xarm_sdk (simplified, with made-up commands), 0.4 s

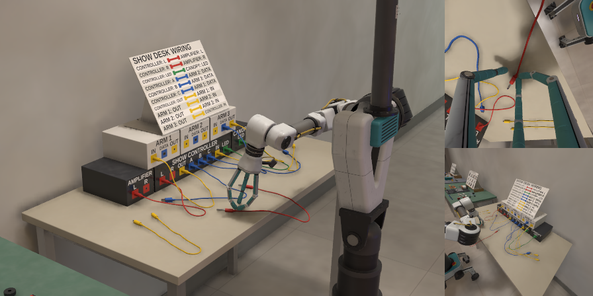R 477 -86 29, 24 7 -97, -43 90 -4, 20, tips 0 -36 200, 6 3 199, -6 3 200. Base. Camera -568 1484 940, 54 -76 -35, -81 -58 1
arm.set_servo_cartesian([477.5, -85.6, 28.6, -177.6, 14.2, -154.2])
arm.set_gripper_position(97)
arm.move_thumb(0.0, -35.5, 199.6)
arm.move_index(5.9, 3.3, 199.2)
arm.move_middle(-6.3, 2.9, 199.8)
base.move(0.0, 0.0, 0.0)

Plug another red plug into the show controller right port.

arm.set_servo_cartesian([506.0, -167.1, 44.8, -175.3, 20.9, -157.9])
arm.set_gripper_position(96)
arm.move_thumb(0.0, -34.9, 199.4)
arm.move_index(5.7, 3.2, 199.1)
arm.move_middle(-5.8, 3.0, 199.6)
base.move(0.1, 0.1, 0.0)
